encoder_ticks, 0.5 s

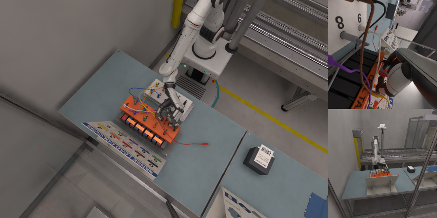R joints 10 17 131 -44 -63 -31, 682 58 143, 93 -3 -37, 3 100 0, 14, tips 24 43 155, 24 94 157, 9 62 106, -14 57 93, -31 55 85. Torso joints 525. Base. Camera 943 160 1113, -32 -14 -94, -53 85 5
2163,2247,3536,1552,1331,1699,14,24,43,155,24,94,157,9,62,106,-14,57,93,-31,55,85,525,0,0,2048

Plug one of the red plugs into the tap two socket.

2162,2226,3526,1527,1348,1727,13,25,42,155,24,91,157,9,62,106,-14,57,94,-30,55,85,525,0,0,2048
